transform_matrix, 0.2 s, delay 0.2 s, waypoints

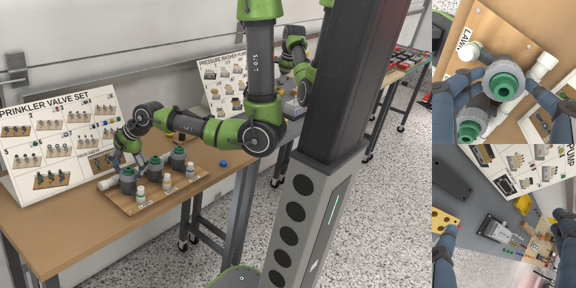R 389 -486 261, 53 -46 -71, 53 -47 71, 126, tips 0 -75 146, 12 74 147, -12 74 147. L 380 323 89, 0 0 -100, 89 47 0, 52, tips 0 36 146, 12 -33 147, -12 -34 147. Camera -433 893 792, 55 -67 -50, -73 -67 11
right matrix: 0.656 0.534 0.533 0.389 0.755 -0.466 -0.461 -0.486 0.002 0.705 -0.709 0.261; gripper: 0.126; thumb: 0.000 -0.075 0.146; index: 0.012 0.074 0.147; middle: -0.012 0.074 0.147
left matrix: -0.465 0.885 0.001 0.380 0.885 0.465 -0.001 0.323 -0.001 0.001 -1.000 0.089; gripper: 0.052; thumb: 0.000 0.036 0.146; index: 0.012 -0.033 0.147; middle: -0.012 -0.034 0.147

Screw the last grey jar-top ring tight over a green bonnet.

right matrix: 0.656 0.534 0.534 0.389 0.755 -0.467 -0.461 -0.485 0.003 0.705 -0.709 0.261
left matrix: -0.466 0.885 -0.002 0.379 0.885 0.466 -0.006 0.321 -0.004 -0.005 -1.000 0.088; gripper: 0.069; thumb: 0.000 0.045 0.146; index: 0.012 -0.042 0.147; middle: -0.012 -0.042 0.147
